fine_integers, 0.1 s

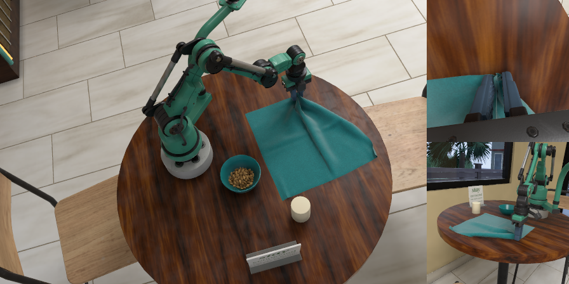R 188 316 761, 0 0 -100, 60 80 0, 11. Camera 560 -387 1866, -39 35 -85, 84 52 -17
18823,31624,76115,9951,29786,22,1104

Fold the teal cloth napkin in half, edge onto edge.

18907,31773,76115,9938,29790,30,1049
